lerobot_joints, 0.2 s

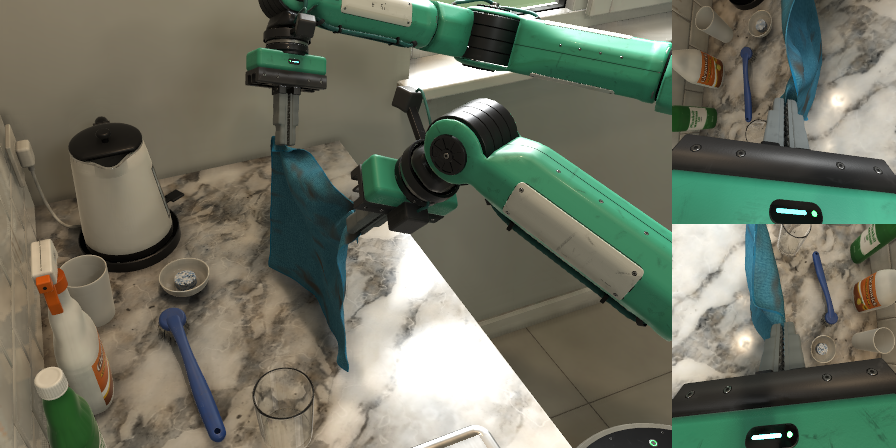R joints 88 53 -64 58 -72 92 -90, 730 -457 1192, 25 55 -80, 94 5 32, 3. L joints 93 -5 -75 61 -100 67 -34, 709 -231 1193, 33 -52 -79, -91 5 -42, 3. Torso joints 680. Camera 964 336 1697, -28 -72 -63, -93 37 0
{"right_j1.pos": 88.1, "right_j2.pos": 53.3, "right_j3.pos": -63.6, "right_j4.pos": 58.1, "right_j5.pos": -72.4, "right_j6.pos": 91.5, "right_j7.pos": -90.4, "right_grip.pos": 2, "left_j1.pos": 93.3, "left_j2.pos": -4.8, "left_j3.pos": -74.9, "left_j4.pos": 60.8, "left_j5.pos": -100.1, "left_j6.pos": 66.6, "left_j7.pos": -34.2, "left_grip.pos": 2, "t1.pos": 680.1}

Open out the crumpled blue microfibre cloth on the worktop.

{"right_j1.pos": 89.7, "right_j2.pos": 52.9, "right_j3.pos": -63.2, "right_j4.pos": 56.4, "right_j5.pos": -73.1, "right_j6.pos": 91.8, "right_j7.pos": -90.8, "right_grip.pos": 0, "left_j1.pos": 94.9, "left_j2.pos": -5.9, "left_j3.pos": -74.7, "left_j4.pos": 58.5, "left_j5.pos": -100.8, "left_j6.pos": 66.1, "left_j7.pos": -34.5, "left_grip.pos": 0, "t1.pos": 680.1}
